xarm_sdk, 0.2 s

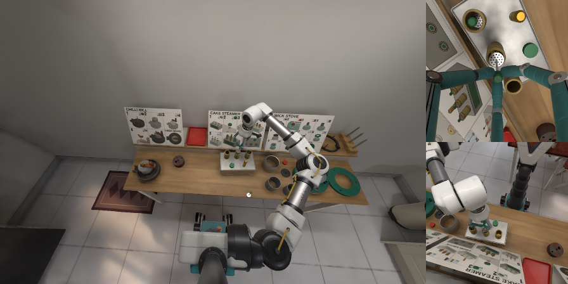R 570 -161 266, -2 3 -100, -55 83 4, 9, tips 0 -10 199, 10 6 199, -10 6 199. Base. Camera 66 -4 1094, 54 3 -84, 5 -100 0
arm.set_servo_cartesian([569.7, -160.9, 266.2, 177.7, 0.1, -146.5])
arm.set_gripper_position(45)
arm.move_thumb(0.0, -9.8, 198.6)
arm.move_index(9.9, 6.0, 199.0)
arm.move_middle(-9.8, 6.2, 199.1)
base.move(0.0, 0.0, 0.0)

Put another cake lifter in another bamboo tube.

arm.set_servo_cartesian([568.9, -161.1, 261.9, 177.7, 0.1, -146.5])
arm.set_gripper_position(0)
arm.move_thumb(0.0, -2.7, 196.4)
arm.move_index(-2.9, -0.2, 194.0)
arm.move_middle(2.1, 0.7, 193.9)
base.move(0.0, -0.1, 0.0)
